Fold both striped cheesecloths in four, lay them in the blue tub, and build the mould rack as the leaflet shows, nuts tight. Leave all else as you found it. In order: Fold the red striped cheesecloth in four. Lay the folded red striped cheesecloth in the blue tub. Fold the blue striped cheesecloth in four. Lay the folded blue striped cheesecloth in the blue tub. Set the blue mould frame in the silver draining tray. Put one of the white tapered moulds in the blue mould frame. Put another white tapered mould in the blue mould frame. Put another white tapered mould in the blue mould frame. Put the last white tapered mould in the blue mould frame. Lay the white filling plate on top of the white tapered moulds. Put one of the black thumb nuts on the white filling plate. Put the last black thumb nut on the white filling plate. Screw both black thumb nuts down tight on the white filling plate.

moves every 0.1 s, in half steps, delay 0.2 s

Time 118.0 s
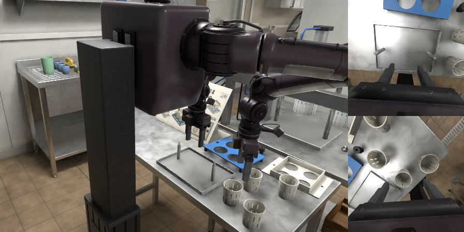C523 R562627436500600500492500400090e599526381 L525628484500600500565500424059e504530548

L514506512
L538512524500502500500
L558520537
L574526550500502500500
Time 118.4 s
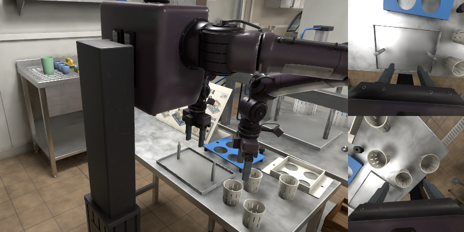C523 R561627437500600500492500400090e599526381 L526628485500600500565500424059e503530548

L583528556500504500500
L582528558
L579530554499504497500
L576534553e522508479
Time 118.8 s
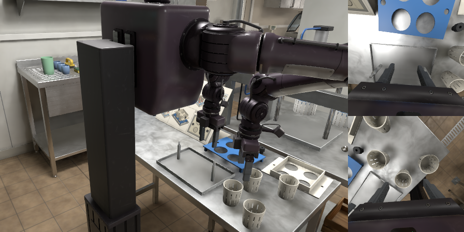C523 R562627436500600500492500400090e598526381 L543634495499600500563501423059e504531547

L568538550
L560538544
L545534534
L529524525
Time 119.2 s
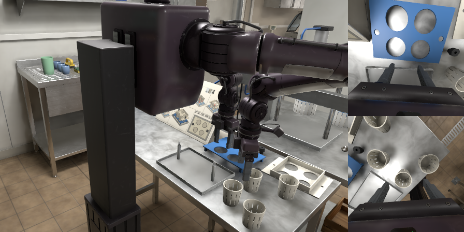C523 R562627437500600500492500400090e598526381 L560642507500600500562500421059e508533543

L512510512
L501502503
hold
hold
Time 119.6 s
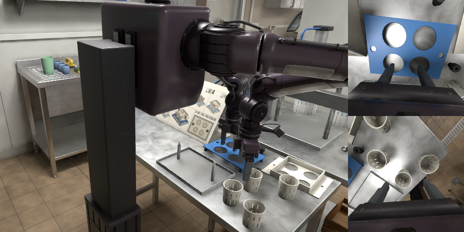C523 R562627437500600500492500400090e598526381 L567648512500600500562500421059e511537539

hold
hold
L497498501
L497498503
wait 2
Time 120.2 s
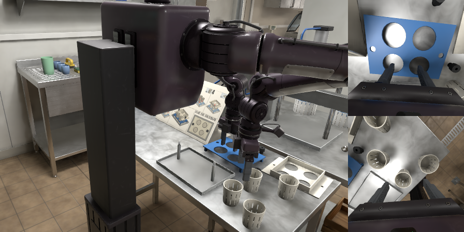C523 R562627437500600500492500400090e598526381 L567648512500600500562500421059e511537539

hold
L494512493500502500500
L489526489
L490536492
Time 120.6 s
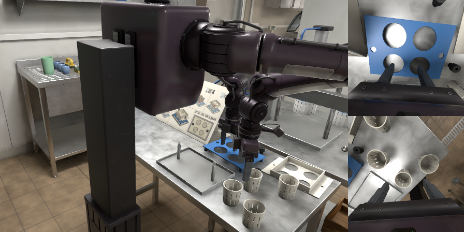C523 R562627437500600500492500400090e598526381 L567648513501600500562500421059e511537539

L494538498
L497532501
L496524498
L496512498500500500500
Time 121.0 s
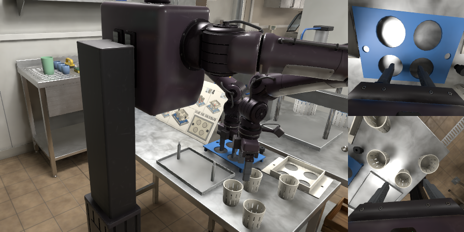C523 R562627436500600500492500400090e598526381 L566656511500600500561500421059e511541537

hold
L497498501
L497498501500500500460
L497498501500500500460
L498498499500500500460
hold
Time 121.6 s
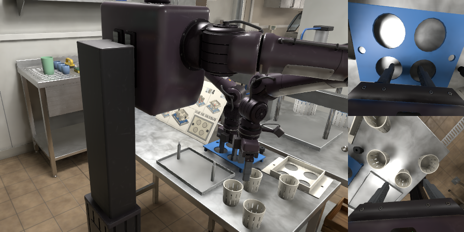C523 R562627436500600500492500400090e598526381 L566658511500600500561500421059e512544535

L496498498500500500460
L496498500500500500469
hold
hold
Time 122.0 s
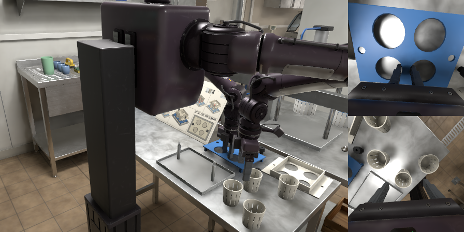C523 R562627437500600500492500400090e598526381 L566658511500600500561500421019e512544535

hold
hold
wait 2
L493480495
L489456489
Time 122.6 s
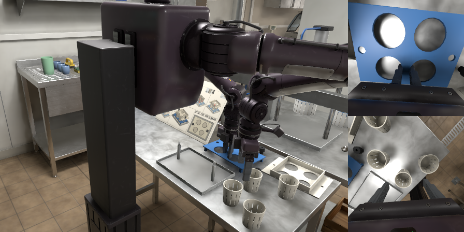C523 R562627437500600500492500400090e598526381 L566658511500600500561500421017e512544535

L485434483
L478424474
L463424463
L447432454e487460521
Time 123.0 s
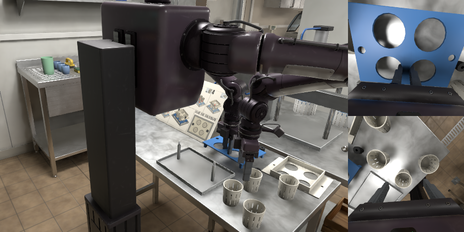C523 R562627437500600500492500400090e598526381 L565650509500600500561500421017e511539539

L437446448e489468515
L430456445
L423466446
L417474450500498500500
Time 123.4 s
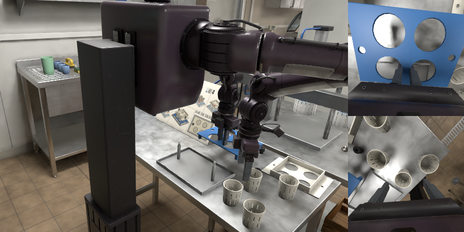C523 R562627437500600500492500400090e598526381 L555635499500600500561500421017e508530544

L411484453500496500500
L407492457500496500500
L409496463500496500500
L420504469500496500500e500510500
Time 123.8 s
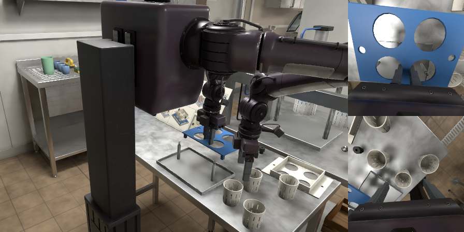C523 R562627436500600500492500400090e599526381 L537630488500600500563500422017e505530546

L444520479500496500500
L470534488
L487538495
L496534500
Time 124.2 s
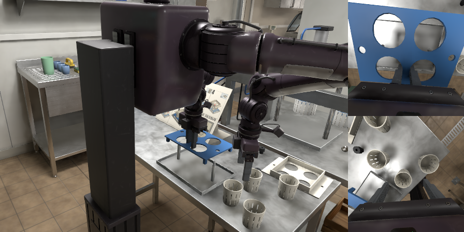C523 R562627436500600500492500400090e598526381 L521631481501600500565500424017e505533546

L497520501
hold
hold
hold
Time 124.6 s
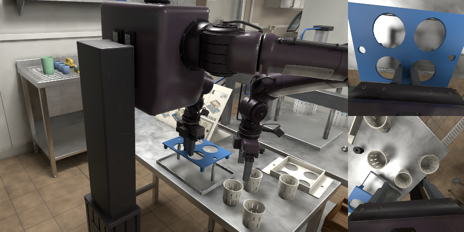C523 R562627437500600500492500400090e598526381 L520639481500600500565500424017e505538545

hold
L500502500
L500508500
L498510499
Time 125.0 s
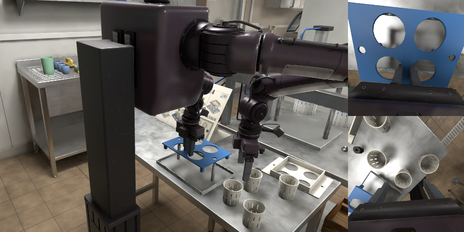C523 R562627436500600500492500400090e598526381 L520639481500600500565500424017e505538545

L498510499502500501500
L497510501
L497508501
L498508499
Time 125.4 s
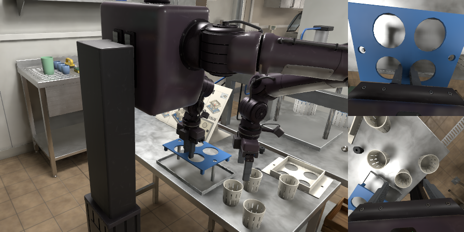C523 R562627437500600500492500400090e598526381 L520641481499600501565501424017e505539545

L496510500
L496510500
L498510499
L498510499
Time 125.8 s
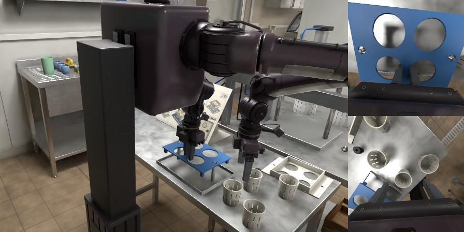C523 R562627437500600500492500400090e598526381 L520644481499600501565501424017e505541544

L498510499
L498510499
L497510501
L497506501
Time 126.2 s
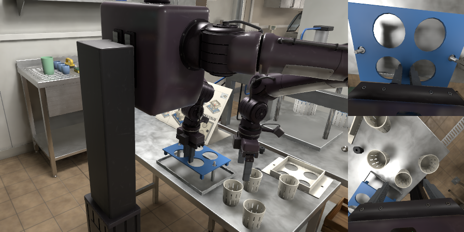C523 R562627437500600500492500400090e598526381 L520646480499600501565501424017e505542544

hold
hold
L497512501
L497526501
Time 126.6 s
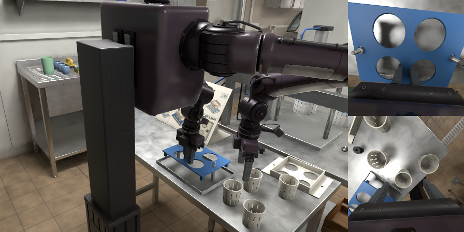C523 R562627437500600500492500400090e598526381 L520648480499600501565501424017e505543543

L497532501499498497500
L496532500
L497528501
L497520501500500500525
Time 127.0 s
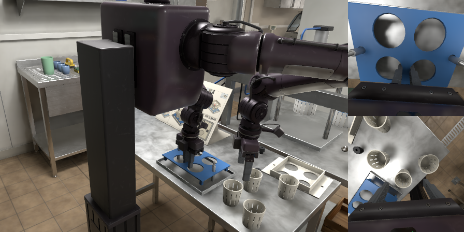C523 R562627436500600500492500400090e598526381 L520653480500600500566500425017e504546543

L497510501
hold
hold
hold
